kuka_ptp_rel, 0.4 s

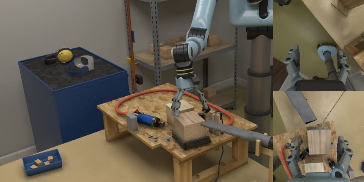R joints 43 8 59 15 -91 144, 638 -285 132, 21 14 -97, 54 -84 0, 104. L joints 49 0 54 0 -102 0, 614 241 146, 0 0 -100, 0 -100 0, 104. Torso joints 680. Camera 1977 -126 808, -89 -24 -39, -23 97 -8

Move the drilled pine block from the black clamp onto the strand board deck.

R: PTP_REL {A1 -0.87, A2 0.31, A3 -0.56, A4 0.30, A5 1.38, A6 -0.17}
